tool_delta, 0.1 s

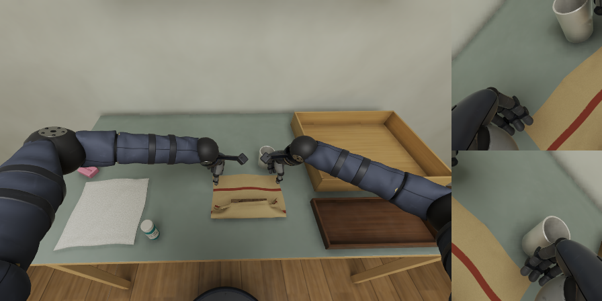R 185 607 409, 4 98 -21, -21 21 95, 39, tips 15 20 125, 21 74 126, 4 74 126, -13 74 122, -28 76 109. L -29 607 403, -4 98 -20, -17 -21 -96, 39, tips 14 -20 125, 21 -74 126, 4 -74 125, -13 -74 122, -28 -76 110. Base. Head 0 49. Camera 674, 0 75 66, 100 0 0

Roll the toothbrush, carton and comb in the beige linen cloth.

R498503499493500498501t500500500i500500500m500500500r500499500l500500500 L500496500507500501501t500500500i500500500m500500500r500500500l500499500 B500500500
